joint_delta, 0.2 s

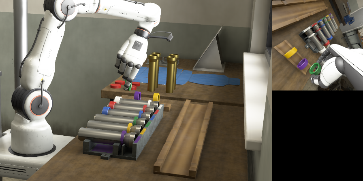R joints -51 12 88 -53 136 80, 328 348 98, -34 26 -90, 1 -96 -28, 30, tips 22 31 177, 22 101 178, 9 64 89, -15 61 80, -31 59 73. Torso joints 342. Camera 750 -1450 495, -20 95 -23, 97 22 5

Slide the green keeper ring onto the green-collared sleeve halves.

R518459528466532458485t501513497i501487498m500500500r500501499l501500501
